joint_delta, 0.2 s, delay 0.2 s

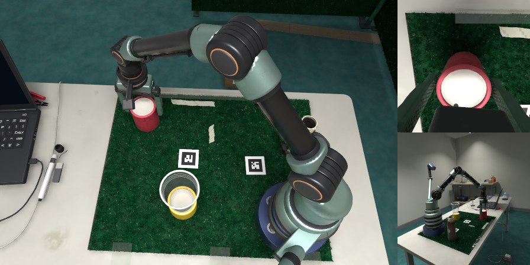R joints -11 42 87 51 60, 471 90 69, 0 0 -100, -76 -65 0, 80. Camera 59 265 770, 33 -31 -89, -68 -74 1

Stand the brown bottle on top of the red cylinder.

R503445511543496500
